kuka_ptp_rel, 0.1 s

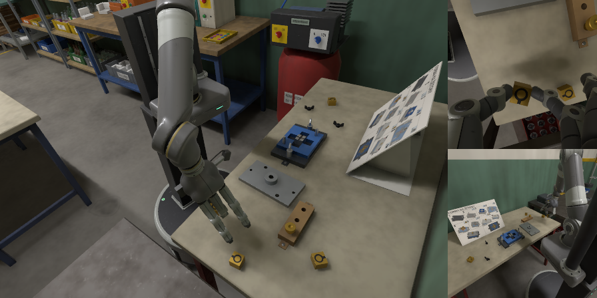R joints 7 26 -28 112 14 61 -64, 499 -197 108, 6 20 -98, 99 -10 4, 27, tips 0 -27 175, 30 102 173, 0 23 178, -30 104 172. Torso joints 710. Base. Camera 907 -425 725, -62 43 -66, 64 76 -10

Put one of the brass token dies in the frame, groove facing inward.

PTP_REL {A1 -4.27, A2 -1.23, A3 -1.43, A4 1.89, A5 1.51, A6 -1.63, A7 5.17}
GRIP(12.5)
SET_ring({ring_x 0.0, ring_y -1.4, ring_z 0.6})
